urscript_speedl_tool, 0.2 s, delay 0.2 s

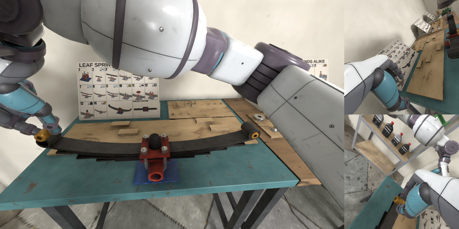R -285 180 237, 8 96 26, -99 10 -5, 5, tips 20 40 154, 24 75 155, 9 56 79. L -529 202 404, 19 97 18, -69 26 -68, 57, tips 21 -19 153, 30 -97 155, 6 -96 155. Base. Head -4 31. Camera 387, 0 52 86, 100 0 0

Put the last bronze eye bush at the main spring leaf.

speedl(in_tool([0.052, 0.065, 0.080, -0.02, 0.00, -0.03]), a=5) # right
rq_move(255) # right
set_thumb([0.000, 0.000, 0.000]) # right
set_index([0.000, 0.000, 0.000]) # right
set_middle([0.000, 0.000, 0.000]) # right
speedl(in_tool([0.000, 0.000, 0.000, 0.00, 0.00, 0.00]), a=5) # left
rq_move(134) # left
set_thumb([0.000, 0.000, 0.000]) # left
set_index([0.000, 0.000, 0.000]) # left
set_middle([0.000, 0.000, 0.000]) # left
set_base([0.000, 0.000, 0.00])
set_head([0.00, 0.00])
